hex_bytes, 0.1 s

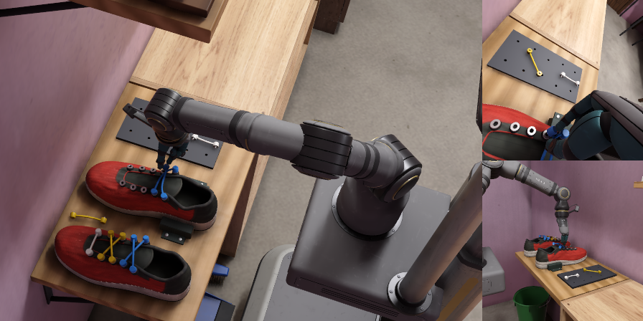R -2 1398 888, -27 91 -30, 61 40 68, 7, tips 13 25 104, 13 53 105, 5 37 62. Base. Camera 1515, 9 84 54, 99 -11 0

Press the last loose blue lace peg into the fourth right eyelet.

8077E48187AE7F9804EAF800800800800800800800800800800800800
